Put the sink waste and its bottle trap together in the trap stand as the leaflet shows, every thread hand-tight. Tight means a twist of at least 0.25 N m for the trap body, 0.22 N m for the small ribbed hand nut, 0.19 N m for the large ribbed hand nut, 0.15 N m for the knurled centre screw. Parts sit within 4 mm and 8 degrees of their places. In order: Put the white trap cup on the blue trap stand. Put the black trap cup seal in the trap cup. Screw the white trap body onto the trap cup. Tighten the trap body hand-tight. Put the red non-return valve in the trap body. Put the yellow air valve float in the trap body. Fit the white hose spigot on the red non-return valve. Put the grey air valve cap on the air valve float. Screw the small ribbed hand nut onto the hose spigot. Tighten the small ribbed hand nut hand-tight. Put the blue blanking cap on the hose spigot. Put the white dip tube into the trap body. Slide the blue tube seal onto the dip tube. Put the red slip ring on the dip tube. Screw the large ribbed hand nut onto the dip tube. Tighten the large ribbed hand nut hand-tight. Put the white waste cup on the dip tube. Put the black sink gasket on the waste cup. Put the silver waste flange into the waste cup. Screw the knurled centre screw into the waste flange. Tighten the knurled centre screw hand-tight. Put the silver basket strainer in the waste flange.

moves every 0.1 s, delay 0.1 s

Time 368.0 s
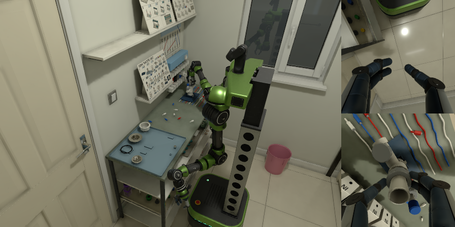C534 R556760775500600500556499417045t500469645i512531646m488531647e593739687 L522827470500600500568500427026t500522646i512479646m488479646e583774527

R501498498500473500500t500497500i500503500m500503500
R501499498500454500500t500497500i500503500m500503500
R500499498500439501500
R500499498500431501500
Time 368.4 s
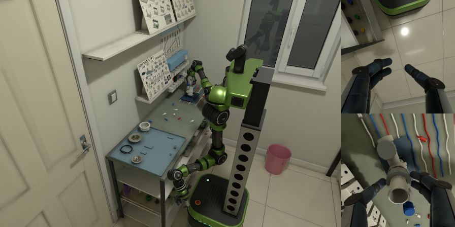C534 R556760775502600499579498439051t500466645i512534646m488534647e594738688 L522827470500600500568500427026t500522646i512479646m488479646e583774527

R500498499500428502500t500499500
R500498499500427502500t500499500
R500497498500427502500
R499497497500431502500
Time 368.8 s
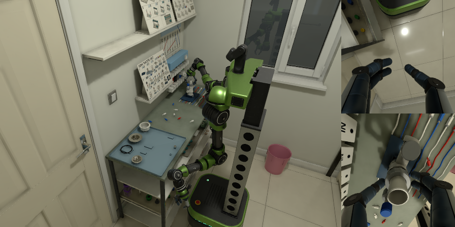C534 R556760775502600500599498512053t500465645i512534646m488535647e596728695 L522827470500600500568500427026t500522646i512479646m488479646e583774527

R499497497500449502500
Rt500499500
hold
hold
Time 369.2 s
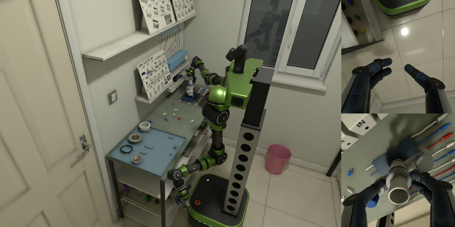C534 R556760775500600501581500559053t500464645i512535646m488535647e594714702 L521827470500600500568500427026t500522646i512479646m488479646e583774527

R501498498
hold
hold
R501499499500501500500t500504500i500496500m500496500
R501499499500503500500i500495500m500495500
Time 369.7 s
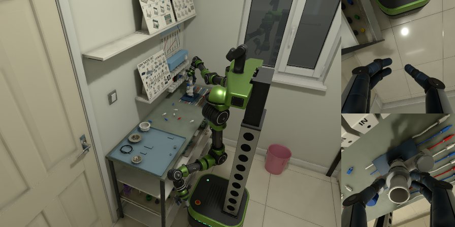C534 R556760775500600500579500562054t500464645i512534646m488535647e594713702 L522827470500600500568500427026t500522646i512479646m488479646e583774527

R501499499500504500500t500505500m500495500
R500499499500508500500t500504500i500495500m500495500
R500499499500525500500t500502500i500498500m500498500
R500499499500546500500t500508499i500494499m500493499
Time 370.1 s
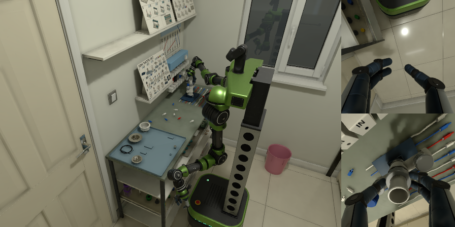C534 R556760775500600500582500557046t500467645i512530647m488531647e594714702 L522827470500600500568500427026t500522646i512479646m488479646e583774527

R500499499500562500500t500514497i500491498m500489498
R500499499500570500500t500515496i500490498m500488497
R500499499500573501500t500516496i500488498m500486497
R500499499501573501500i500488497
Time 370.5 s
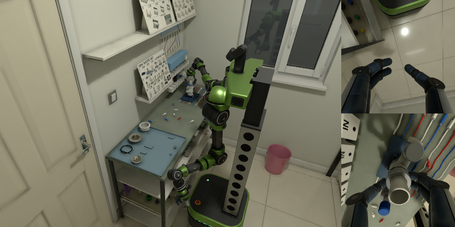C534 R556760775502600500600498496043t500470645i512529646m488531647e596727696 L522827470500600500568500427026t500522646i512479646m488479646e583774527

R500499499501573501500
R500498499502570501500
R500498499502552501500
hold
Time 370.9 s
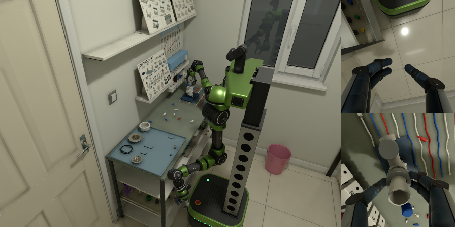C534 R556760775500600499569499427043t500470645i512529646m488531647e594738688 L522827470500600500568500427026t500522646i512479646m488479646e583774527

R500498499501513500500
hold
hold
R500498499
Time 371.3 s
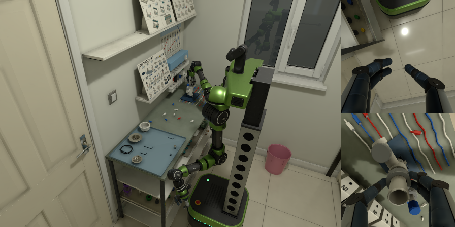C534 R556760775500600500555500416043t500470645i512529646m488531647e593740686 L522827470500600500568500427026t500522646i512479646m488479646e583774527

Rt500511497i500491498m500489497
R500498499500499500500t500504499i500497499m500496499
R500498499500497500500t500499500i500501500m500501500
R500498499500495500500t500498500i500502500m500502500
R500498498501490500500t500497500i500503500m500503500
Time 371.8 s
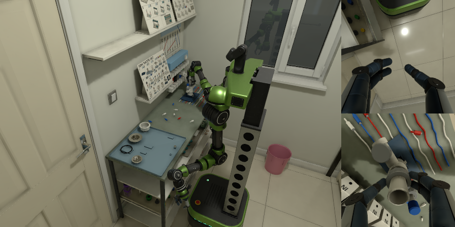C534 R556760775500600499556499417046t500468645i512530646m488532647e593739687 L522827470500600500568500427026t500522646i512479646m488479646e583774527

R501499498500473500500t500497500i500503500m500504500
R501499498500454500500i500503500m500503500
R501499498500439501500
R500499498500431501500i500502500
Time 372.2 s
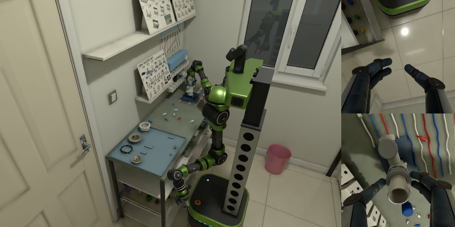C534 R556760775502600499579498439052t500465645i512534646m488535647e594738688 L521827470500600500568500427026t500522646i512479646m488479646e583774527

R500498498500428502500t500499500
R500498499500427502500
R500497499500427502500
R499497498500431502500
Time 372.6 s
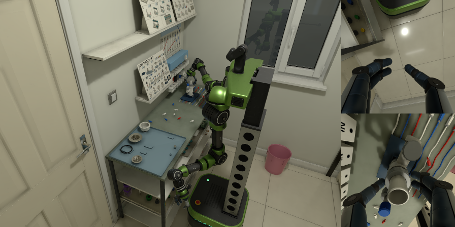C534 R556761775502600500599498512054t500464645i512535646m488535647e596729695 L522827470500600500568500427026t500522646i512479646m488479646e583774527

R499497497499449502500
hold
R500497497499487501500
hold
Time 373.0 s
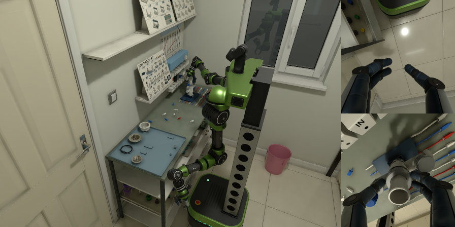C534 R556760775500600500580500560054t500464645i512535646m488535647e594713702 L521827470500600500568500427026t500522646i512479646m488479646e583774527

hold
hold
hold
R500499499501502500500t500504501i500496501m500496500
R501499499501503500500m500495500
